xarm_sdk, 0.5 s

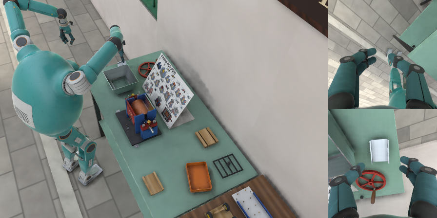R 585 -12 111, 10 -9 -99, 63 78 0, 79, tips 0 -49 146, 12 48 147, -12 48 147. L 403 342 170, 0 0 -100, 19 -98 0, 26, tips 0 22 145, 12 -21 146, -12 -22 147. Base. Camera -603 -1246 1581, 52 36 -77, 61 -79 4
right.set_servo_cartesian([584.5, -12.1, 111.0, -179.8, 7.7, 141.1])
right.set_gripper_position(535)
right.move_thumb(0.0, -49.0, 145.9)
right.move_index(11.5, 47.5, 146.9)
right.move_middle(-11.5, 47.6, 146.6)
left.set_servo_cartesian([403.3, 341.8, 169.7, 179.9, -0.2, 11.0])
left.set_gripper_position(178)
left.move_thumb(0.0, 22.1, 145.3)
left.move_index(11.5, -21.4, 146.1)
left.move_middle(-11.5, -21.6, 146.9)
base.move(0.0, 0.0, 0.0)

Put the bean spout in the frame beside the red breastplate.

right.set_servo_cartesian([579.5, -11.3, 77.3, -179.9, 8.2, 141.1])
right.set_gripper_position(536)
right.move_thumb(0.0, -49.2, 145.8)
right.move_index(11.5, 47.9, 146.9)
right.move_middle(-11.5, 47.9, 146.6)
left.set_servo_cartesian([403.2, 341.9, 169.2, 179.9, -0.2, 11.0])
left.set_gripper_position(181)
left.move_thumb(0.0, 22.6, 146.1)
left.move_index(11.5, -21.6, 146.1)
left.move_middle(-11.5, -22.1, 146.6)
base.move(-0.1, -0.1, 0.0)
